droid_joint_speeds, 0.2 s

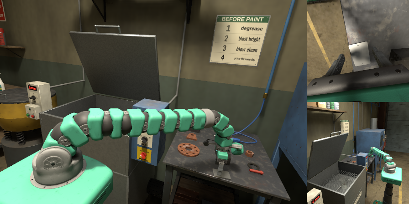R joints 51 31 0 -1 -1 29 31, 509 -605 45, 0 -3 -100, 99 13 0, 78. Torso joints 435. Camera -340 -480 653, 90 30 -31, 34 -94 7

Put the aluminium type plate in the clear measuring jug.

[-0.01, 0.00, 0.00, 0.01, -0.02, -0.02, 0.01, 0.26, 0.000]
